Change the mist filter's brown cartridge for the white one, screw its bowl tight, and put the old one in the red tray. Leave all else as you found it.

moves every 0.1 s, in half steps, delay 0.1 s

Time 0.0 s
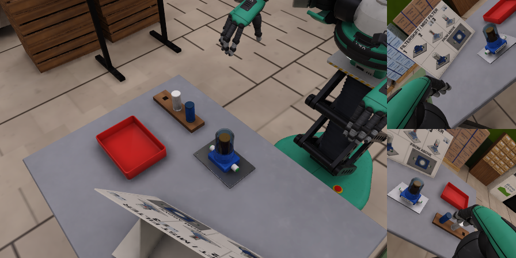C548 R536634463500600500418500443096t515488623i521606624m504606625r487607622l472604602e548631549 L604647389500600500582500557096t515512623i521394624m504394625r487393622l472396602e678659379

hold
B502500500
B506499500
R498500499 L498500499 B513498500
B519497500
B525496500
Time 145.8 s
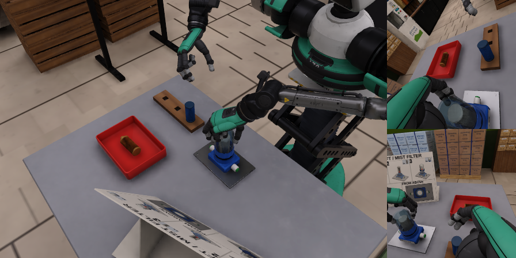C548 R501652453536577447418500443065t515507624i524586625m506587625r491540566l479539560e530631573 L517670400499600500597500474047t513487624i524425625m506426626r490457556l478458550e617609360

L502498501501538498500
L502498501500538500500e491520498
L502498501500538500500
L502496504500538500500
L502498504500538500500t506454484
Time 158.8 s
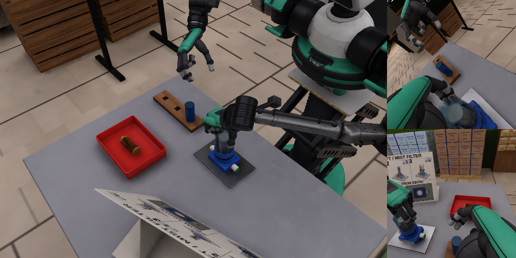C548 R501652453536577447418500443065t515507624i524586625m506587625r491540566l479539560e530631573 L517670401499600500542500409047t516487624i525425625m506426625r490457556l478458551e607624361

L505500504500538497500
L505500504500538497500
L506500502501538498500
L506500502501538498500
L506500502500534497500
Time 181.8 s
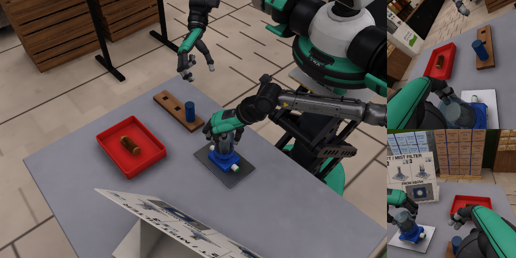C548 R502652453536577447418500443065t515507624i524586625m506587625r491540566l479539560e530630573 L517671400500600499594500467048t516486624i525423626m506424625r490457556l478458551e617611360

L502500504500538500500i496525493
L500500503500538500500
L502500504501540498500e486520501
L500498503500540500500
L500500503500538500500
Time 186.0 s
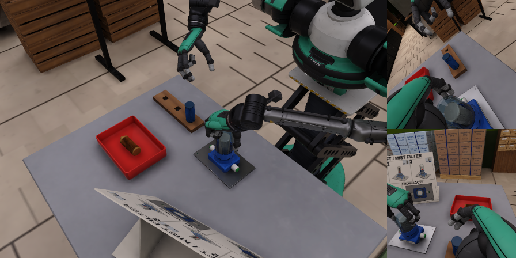C548 R502651453536577447418499443065t515507624i524586625m506587625r491540566l479539560e530630573 L518671401501600500570499429073t515497624i524409625m506410625r490460566l479461559e613620359

L500498500500412500500
L500500500500414500500
L500500500499414502500e488440529
L499498502499412502500
L499498502500408500500e459456544
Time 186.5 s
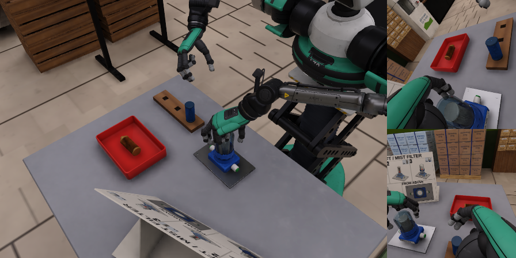C548 R502652453536577447418500443065t515507624i524586625m506587625r491540566l479539560e530630573 L518672401501600500600499501073t515497624i524409625m506410625r490460566l479461559e616604363

L498498499498404499500
L498498499498404499500e437470557
L498496499497402500500
L500498500497402500500e429488566
L500502503498402499500e428518554
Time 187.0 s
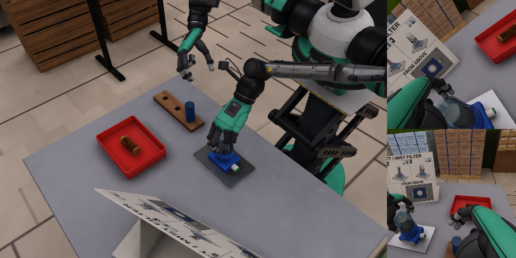C548 R501651453536577447418499443065t515507624i524586625m506587625r491540566l479539560e530630573 L518671401499600501564500577073t515497624i524409625m506410625r490460566l479461559e602596375

L500502503500402497500
L502502501500402497500
L502500501500404497500e443524556
L503500503500406497500
L503498503500426497500e464524541
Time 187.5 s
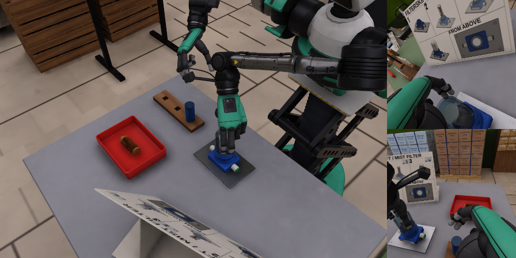C548 R501652453537577447418500443065t515507624i524586625m506587625r491540566l479539560e530631573 L518672401499600500480500598073t515497624i524409625m506410625r490460566l479461559e586601388

L506502500501450498500
L503500497500474500500
hold
hold
hold
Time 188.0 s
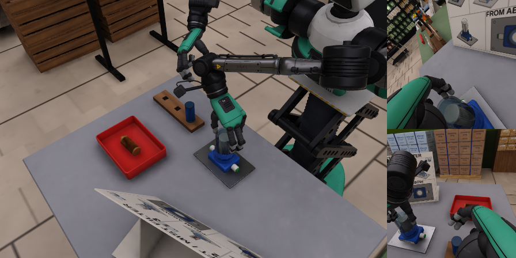C548 R501652453537577447418500443065t515507624i524586625m506587625r491540566l479539560e530631573 L518671401500600500442500582073t515497624i524409625m506410625r490460566l479461559e581605394

Lt500496500i500502500m500502500
Lt500494500i500505500m500505500
Lt500494500
Lt500494500i500505500m500505500
Lt500495500i500505500m500505500
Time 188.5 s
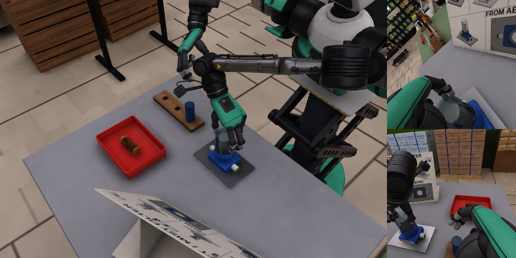C548 R501652453537577447418500443065t515507624i524586625m506587625r491540566l479539560e530631573 L518672401500600500443500582064t515492624i524413625m506414625r490460566l479461559e581605394

Lt500495500i500505500m500505500
Lt499500500i500505500m500505500
Lt500501500i500505500m500505500
Li500505500m500505500
Li500505500m500505500
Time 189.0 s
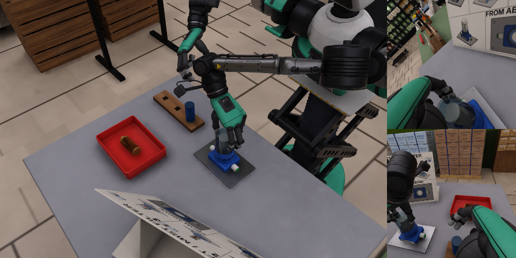C548 R501652453537577447418500443065t515507624i524586625m506587625r491540566l479539560e530631573 L518671401500600500443500582054t515489624i524420625m506421625r490460566l479461559e581605394

Lt500493500i500503499m500503499
Lt501475497i499510498m500510497r500500498l500500498
Lt503459490i498518496m499517494r500500497
Lt504454486i498522495m499521493l500500497
Lt505454485i498524494m499523492r500500497
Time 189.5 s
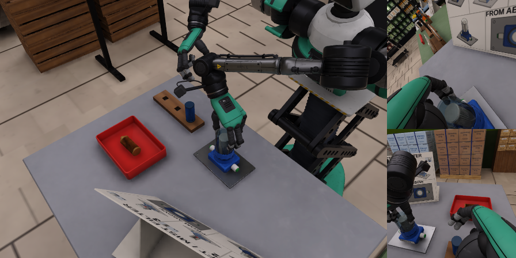C548 R501652453537577447418500443065t515507624i524586625m506587625r491540566l479539560e530631573 L518672401500600500443500582049t515487624i524423625m506423625r490460564l479461558e581605393

Li497525494r500500497l501499498
Lm500523492l501499498
Lr500500497l501499498
L500500500500506500500
L500500500500514500500r500499497l500500498
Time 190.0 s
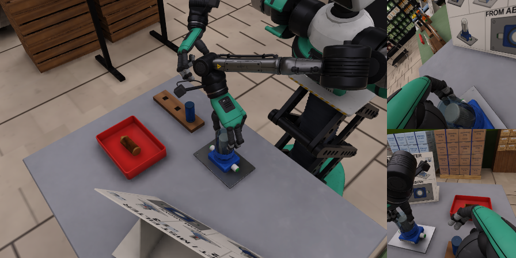C548 R501652453536577447418500443065t515507624i524586625m506587625r491540566l479539560e530631573 L518671401500600500443500582048t514486625i523423625m505424625r490460561l479460555e581605393

L500500500500526500500
L500500500498534499500r500499498l500500498
L500500500498538499500
L500500500500538500500e518480486
L500500500500538500500t503455484r500499499l500499499
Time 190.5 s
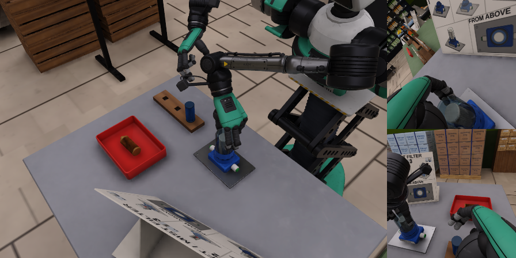C548 R502652453537576447418500443065t515507624i524586625m506587625r491540566l479539560e530631573 L518672401500600500464500593047t516486625i523423625m505424625r490459557l479459552e583603391

L500500500500538500500
L500500500500538500500
L500498500500538500500r500499499
L500498500500540500500
L500500500500538500500
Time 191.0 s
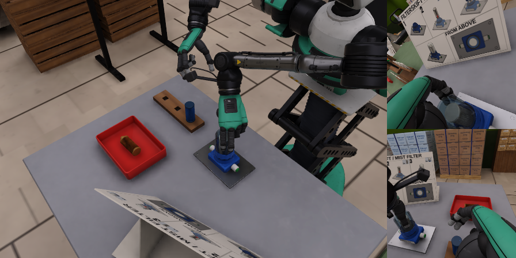C548 R501652453537577447418500443065t515507624i524586625m506587625r491540566l479539560e530630573 L518672401500600500499500600047t515486624i523423625m505424625r490458556l478459551e589599386

L499500502500538500500e522490484
L497500500500538500500
L497500500500538500500
L498500499500538500500
L500500500500538500500
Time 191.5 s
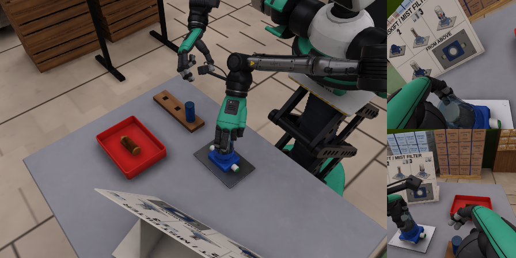C548 R502652453537577447418500443065t515507624i524586625m506587625r491540566l479539560e530631573 L518672401501600500534500594047t514486624i523423625m505424625r490457556l478459551e595598380

L500500500500538500500
L498500499500538500500e527498478
L498500499502538501500
L497500500502538501500
L497500500500538500500
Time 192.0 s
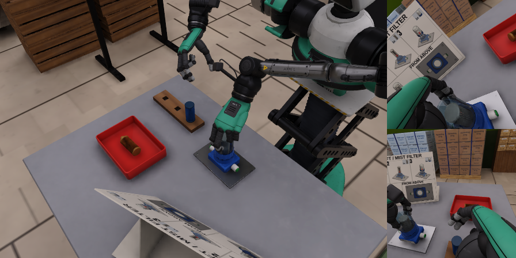C548 R502652453537577447418500443065t515507624i524586625m506587625r491540566l479539560e530631573 L518672401501600500564500577047t514486624i523424625m505424625r490457556l478459551e602598374

L498500499500538500500
L500500500500538500500e527506478
L500500500500538500500
L499500502500538500500
L499500502502538501500
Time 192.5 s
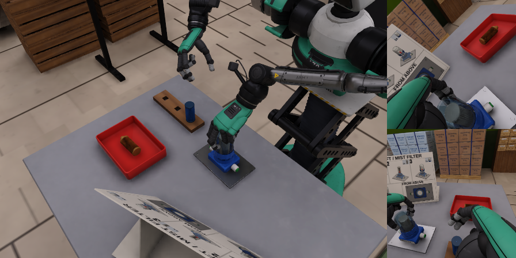C548 R502651453536577447418500443065t515507624i524586625m506587625r491540566l479539560e530631573 L518672401501600500587500549047t514486624i523424625m505424625r490457556l478459551e609600368

L497498500502540501500e523510483
L497498500500540500500
L497498500500538500500
L499500502500538500500
L499500502502538501500
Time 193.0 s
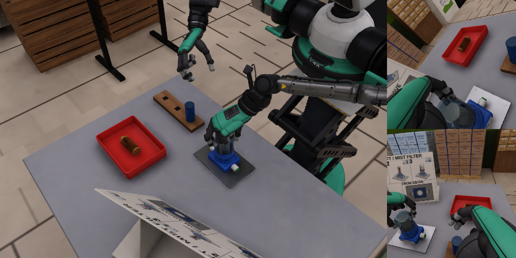C548 R502652453536577447418500443065t515507624i524586625m506587625r491540566l479539560e530631573 L518672401501600500599500516047t514487624i523424625m505425625r490457556l478459551e614604364

L499500502502538501500
L499500502500538500500
L499500502500538500500e504516493
L499500502500538500500
L500500503500538500500
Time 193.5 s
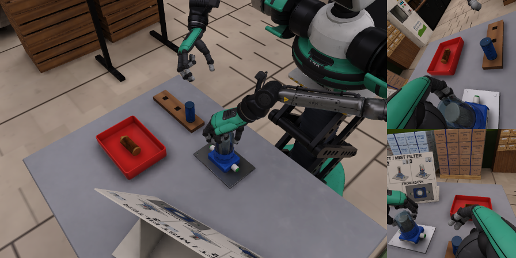C548 R502652453536577447418500443065t515507624i524586625m506587625r491540566l479539560e530631573 L517672401500600500598500480047t514487624i523424625m505425625r490457556l478459551e617609361

L500502503500538500500
L499502504500538500500
L499500504501540498500t504454484i498523494m500521493
L500500503501540498500
L499500502500538500500
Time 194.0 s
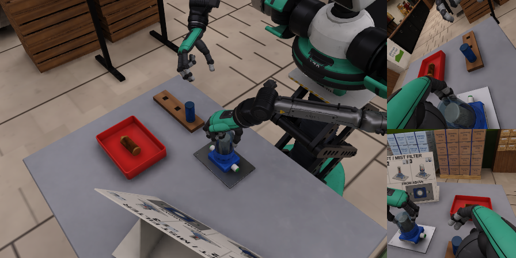C548 R502651453536577447418500443065t515507624i524586625m506587625r491540566l479539560e530631573 L517672401500600499585500448047t514487624i523424625m505425625r490457556l478459551e615616359

L500500503500538500500e483518504
L500500503500540500500
L500500503501540498500
L500500503501538498500
L500500503500538500500
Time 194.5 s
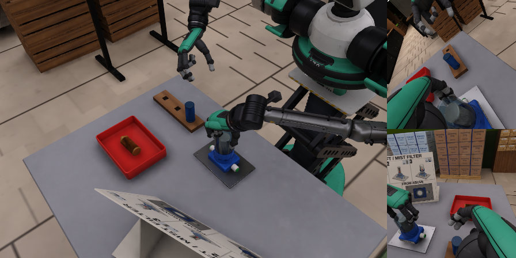C548 R502651453536577447418499443065t515507624i524586625m506587625r491540566l479539560e530631573 L517672401499600500562500421047t514487624i523424625m505425625r490457556l478459551e611622360

L502500504500540500500
L502500504498540499500e470506516
L500500503500538497500
L500500503501538498500
L502500504500540500500
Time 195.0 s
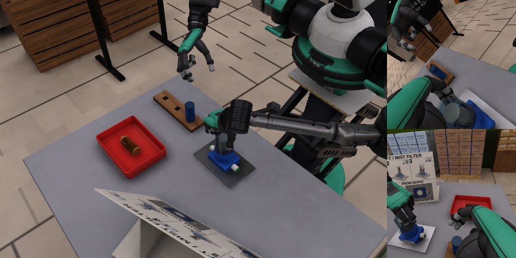C548 R502652453537577447418500443065t515507624i524586625m506587625r491540566l479539560e530631573 L517672401500600500531500405047t514487624i524424625m505425625r490457556l478459551e603625363

L502500504498540499500
L500500503498538499500
L502500501500532500500e473498522
L502500501500524500500
L502500501498512499500
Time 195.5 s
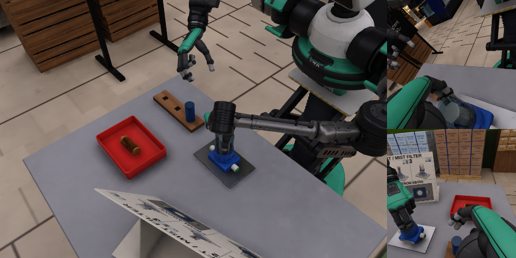C548 R502652453536577447418500443065t515507624i524586625m506587625r491540566l479539560e530631573 L517672401499600500497500400047t515487624i524424625m505425625r490457556l478459551e595627368

hold
hold
Lt502462490i498519496m501517495
Lt501485498i499507499m500507499
Lt500501500i500499500m499500500
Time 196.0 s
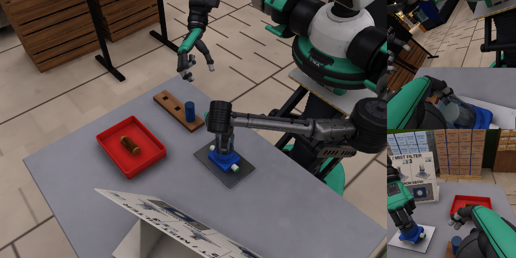C548 R501652453536577447418500443065t515507624i524586625m506587625r491540566l479539560e530631573 L517672401499600500492500400048t514487624i524424625m506425625r490457556l478459551e594627370

Lt500501500m499499500
Lt500501500i500498500m500498500
Lt500501500i500498500m500498500
Lt501504500i500495500m501495500r500500501l500500501
Lt501507499i500490500m501490500r500500503l500501503
Lt501509500i500487500m501487500r500501503
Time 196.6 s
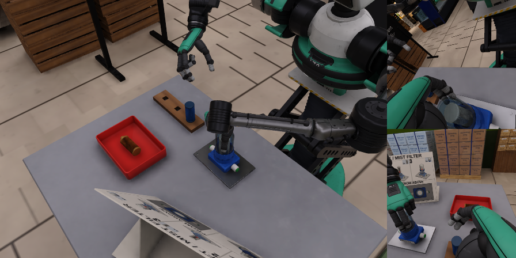C548 R501652453537577447418500443065t515507624i524586625m506587625r491540566l479539560e530631573 L517672401500600500492500400057t515492624i524419625m505420625r490457557l478459551e594627370

Lt500505500i500492500m501491500r500502506l501502505
Lr500501504l500500503
Lt500499500r499500504l500500503
Lr500500502l500500502
L501500498500488500500r500500502
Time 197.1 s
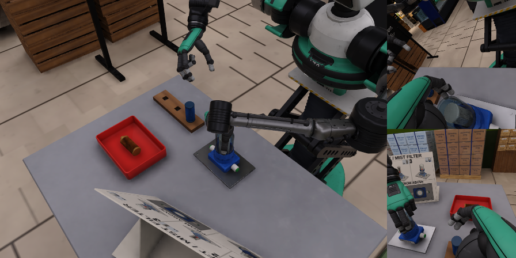C548 R502652453536577447418500443065t515507624i524586625m506587625r491540566l479539560e530631573 L517672402500600500492500400074t515498624i524409625m506409625r490459563l478460557e594627370

L503502497500470500500r500500502l500500501
L503500497500442500500r500500502l500500501
L501498498500418500500r500501501e569482454
L501498498500406500500r500501501
L501498498502402501500l501501501
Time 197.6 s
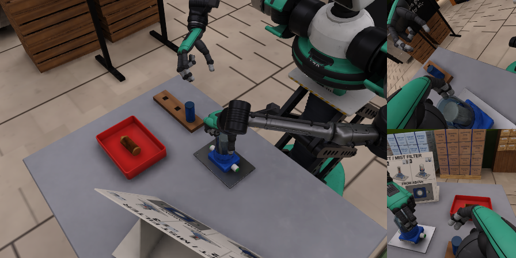C548 R502652453537577447418500443065t515507624i524586625m506587625r491540566l479539560e530631573 L518672401500600499539499408074t515498624i524409625m506409625r490459566l478460559e603625363

L500496500500404503500e560452481
L500498503500408503500e544432496
L500498503502412501500e528420511
L500498503502416501500
L502500501500418500500
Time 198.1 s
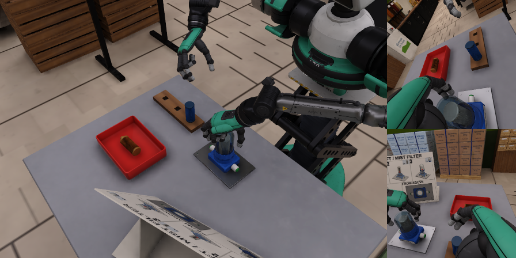C548 R502651453536577447418500443065t515507624i524586625m506587625r491540566l479539560e530631573 L518672401500600500595500468074t515498624i524409625m506409625r490460566l479461560e617611360

L502502501498418499500e482456527
L500500500497414500500
L497498500497408500500
L497498500499404502500e444466552
L497498500498404499500
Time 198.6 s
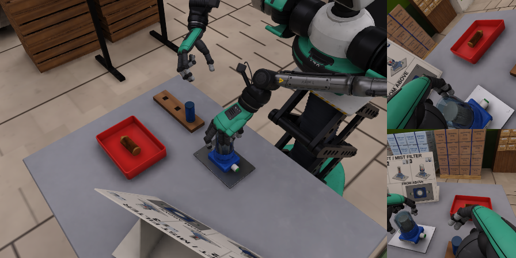C548 R502652453536577447418500443065t515507624i524586625m506587625r491540566l479539560e530631573 L518672401500600501589500545074t515498624i524409625m506409625r490460566l479461560e611599367

L498498499498402499500
L500500500498402499500e430494564
L502502501498402499500e430518553
L502500501498402499500
L502500501500402497500
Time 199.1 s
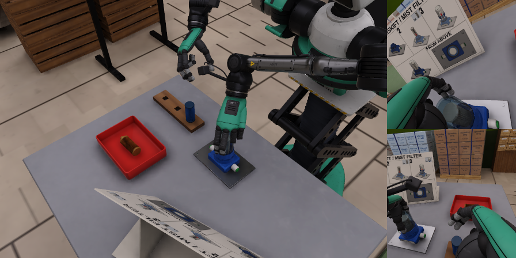C548 R501651453536577447418499443065t515507624i524586625m506587625r491540566l479539560e530631573 L518672401499600500521500598074t515498624i524409625m506409625r490460566l479461560e594597381

L502502501500404497500e446526556
L503500500500410497500
L504498501500430497500
L504498501501454498500e482516521
L504498498500478500500
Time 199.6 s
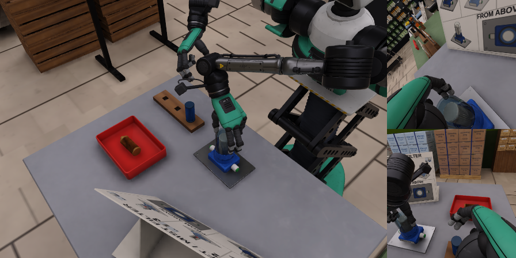C548 R501652453536577447418500443065t515507624i524586625m506587625r491540566l479539560e530630573 L518672402500600500447500585074t515498624i524409625m506409625r490460566l479461560e581605392

L501498498
hold
hold
Lt500495500i500503500m500503500
Lt500494500i500505500m500505500
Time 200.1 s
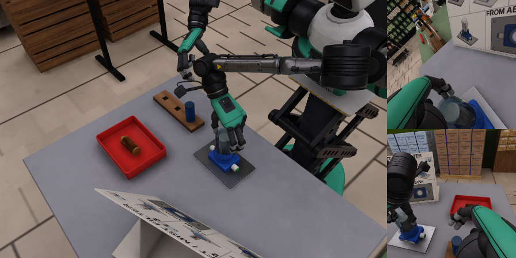C548 R502652453536577447418500443065t515507624i524586625m506587625r491540566l479539560e530631573 L518672401500600500443500582073t515498624i524409625m506409625r490460566l479461560e581605394

Lt500494500m500505500
Lt500494500i500505500m500505500
Lt500495500i500505500m500505500
Lt500495500i500505500m500505500
Lt500501500i500505500m500505500
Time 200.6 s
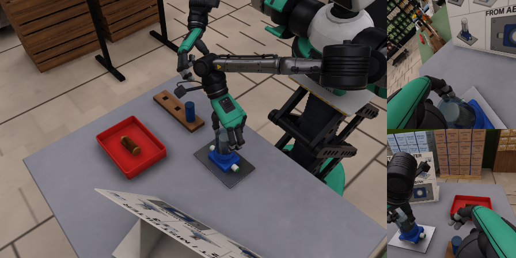C548 R502652453537577447418500443065t515507624i524586625m506587625r491540566l479539560e530631573 L518672401500600500443500582057t515489624i524417625m506417626r490460566l479461560e581605394

Lt500501500i500505500m500505500
Li500505500m500505500
Li500505500m500505500
Lt500489500m500505499r500500499
Lt502471496i499512498m500512496r500500497l500500498
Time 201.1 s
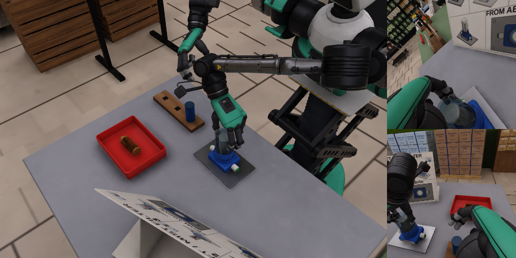C548 R502652453537577447418500443065t515507624i524586625m506587625r491540566l479539560e530631573 L518672401500600500443500582053t515490624i524423626m506423626r490460566l479461560e581605394

Lt503456488i498520495m499519493l500500497
Lt504455486i498522494m499521492r500500497l501500497
Lt504454485i497525494m499524492r500500497l501499497
Lr500500497
Lr500500497l500500498
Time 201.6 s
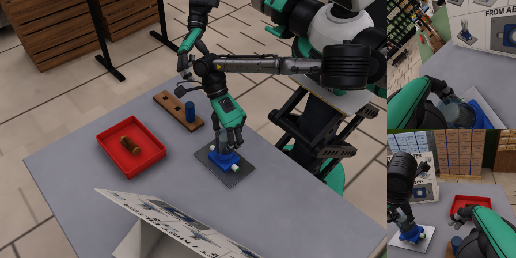C548 R501652453537577447418500443065t515507624i524586625m506587625r491540566l479539560e530631573 L518672401500600500443500582048t516486625i524423625m506424625r490460562l479461556e581605394

Lr500500497l500500498
hold
Lt503454484r500499497l500499498
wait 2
L500500500500508500500r500499499l500499499
L500500500500518500500
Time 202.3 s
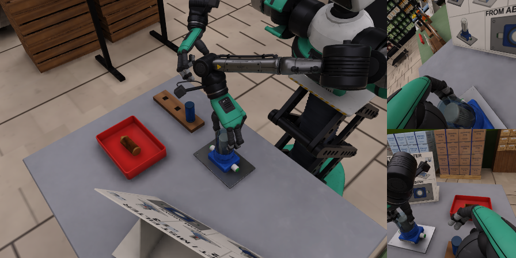C548 R501652453537577447418500443065t515507624i524586625m506587625r491540566l479539560e530631573 L518672401500600500443500582048t515486625i524423626m506424625r490459557l479460552e581605394

L500500500500528500500
L500500500500534500500m500524491r499499499l500499499
L499500502500538500500
L499500502500538500500
L500500500500538500500e518482486
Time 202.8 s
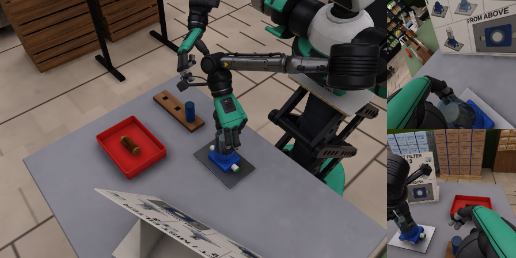C548 R502652453537577447418500443065t515507624i524586625m506587625r491540566l479539560e530631573 L518672401500600500465500594048t515486625i523423626m505423625r490458556l478458551e584603391

L500500500500538500500
L500502500500538500500
L500502500500538500500
L498502499500538500500
L497502500500538500500
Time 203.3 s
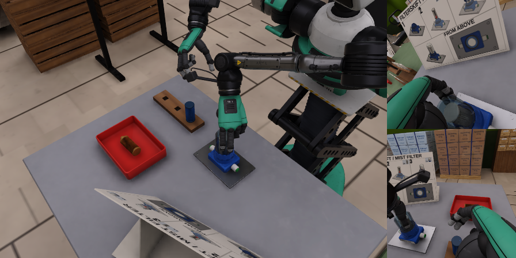C548 R502652453536577447418500443065t515507624i524586625m506587625r491540566l479539560e530631573 L518672401500600500500500600048t515486625i523423626m505424625r490458556l478458551e589599386

L499502502500538500500e521490482
L500502500500538500500
L500502500500538500500
L500502500500538500500
L500502500500538500500
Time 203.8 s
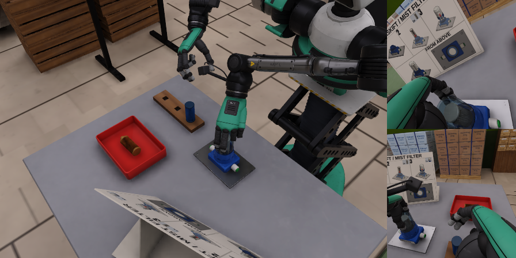C548 R502652453536577447418500443065t515507624i524586625m506587625r491540566l479539560e530630573 L518672401500600500535500594048t515486625i523423626m505423625r490458556l478458551e595597380

L500502500500538500500
L498502499500538500500e527498478
L498502499500538500500
L498502499500538500500
L497502500502538501500
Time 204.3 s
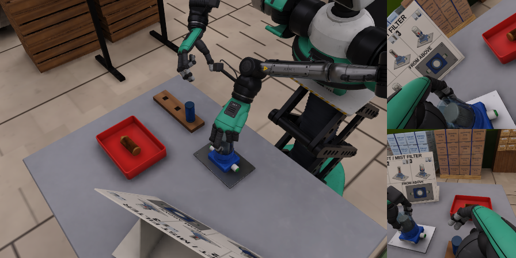C548 R502652453537577447418500443065t515507624i524586625m506587625r491540566l479539560e530631573 L518672401500600500565500576048t515486625i523424626m505424625r490458556l478458551e602597375

L497502500502538501500
L497502500500538500500e524506481
L498502499500538500500
L500502500500538500500
L498502499500538500500
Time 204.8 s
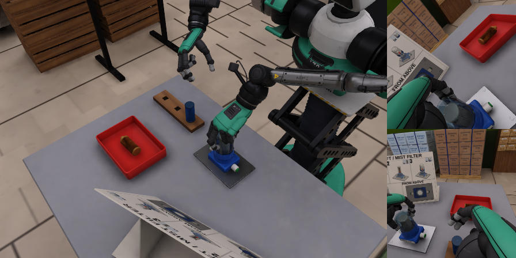C548 R502652453537577447418500443065t515507624i524586625m506587625r491540566l479539560e530631573 L518672401500600500587500549048t514487624i523424626m505424625r490458556l478458551e609600369

L498502499500538500500
L500502500502538501500e520512483
L500502500502538501500
L498502499500538500500
L498502499500536500500
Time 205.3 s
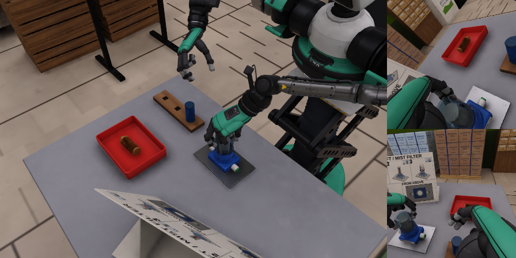C548 R502651453536577447418499443065t515507624i524586625m506587625r491540566l479539560e530631573 L518672401500600500599500515048t514487624i523424626m505424625r490458556l478458551e614603364

L500502500500536500500
L500502500500538500500
L501502498501538498500
L501502498501538498500
L500502500500538500500
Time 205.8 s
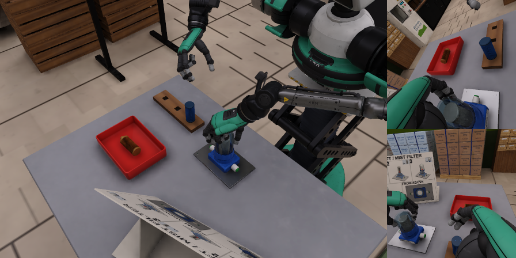C548 R502652453536577447418500443065t515507624i524586625m506587625r491540566l479539560e530631573 L518672401500600499598500481048t514487624i524424626m505424625r490458556l478458551e617609361

L500502500500538500500e498524493
L500502500500538500500m500523492r500499500
L500502500501538498500
L500502500501538498500
L500502500500538500500
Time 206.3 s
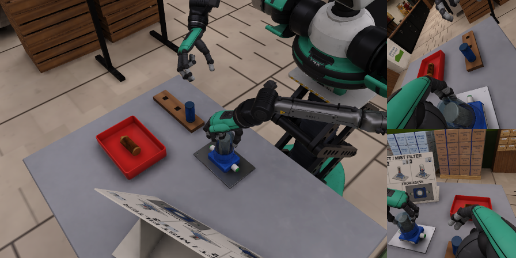C548 R502651453536577447418499443065t515507624i524586625m506587625r491540566l479539560e530630573 L517672401500600499585500448048t515487625i524424626m506424625r490457556l478458551e616616359

L500502500500530500500
L499502502500522500500
hold
hold
L500502500501502498500
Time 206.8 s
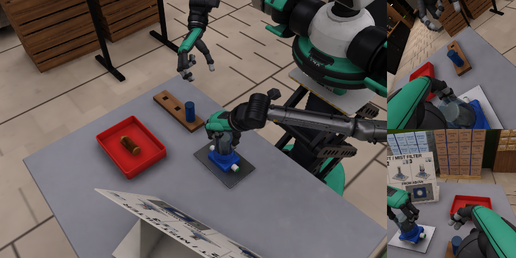C548 R502652453536577447418500443065t515507624i524586625m506587625r491540566l479539560e530630573 L517672401499600499571500430048t518487625i523424626m505425625r490457556l478458551e613621359

L502502501501506498500t499454484m500522493
L502502501500508500500
L502502501500512500500e493500502
L500502503500516500500
L500502503501518498500
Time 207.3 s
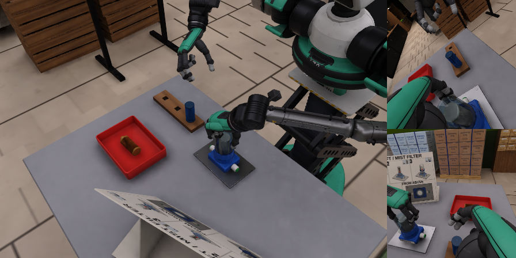C548 R502652453536577447418500443065t515507624i524586625m506587625r491540566l479539560e530631573 L517672401499600500568500426048t518487625i523424626m505425626r490457556l478458551e612621359

L502500501501520498500
L502500501500520500500t498454484
L500500503500520500500
L502500501500518500500
L502500501500518500500
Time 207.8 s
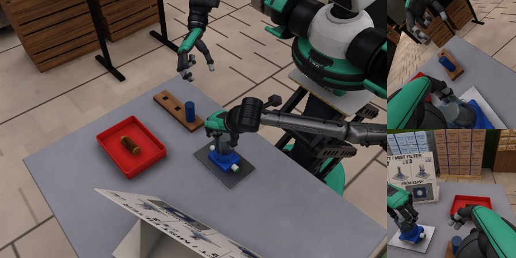C548 R502652453536577447418500443065t515507624i524586625m506587625r491540566l479539560e530631573 L517672401499600500555500416048t518487625i523424626m505425626r490457556l478458551e609623360

L502502501500520500500t497454484m501522492
L502502501500520500500
L500502503498516499500
L500502503498512499500t494454484
L500502503500510500500
